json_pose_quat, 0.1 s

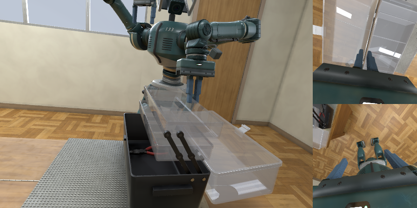R 289 11 505, 0 0 -100, 0 -100 0, 110. L 514 471 249, 13 16 -98, 78 -63 0, 12. Camera 1053 739 401, -76 -58 -29, -63 77 11
{"right": {"position": [0.289, 0.011, 0.505], "rotation": [0.001, -1.000, 0.000, 0.000], "gripper": 0.110}, "left": {"position": [0.514, 0.471, 0.249], "rotation": [0.046, -0.897, -0.429, -0.095], "gripper": 0.012}}

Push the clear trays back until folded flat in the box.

{"right": {"position": [0.289, 0.012, 0.505]}, "left": {"position": [0.517, 0.468, 0.245], "rotation": [0.046, -0.897, -0.429, -0.094]}}
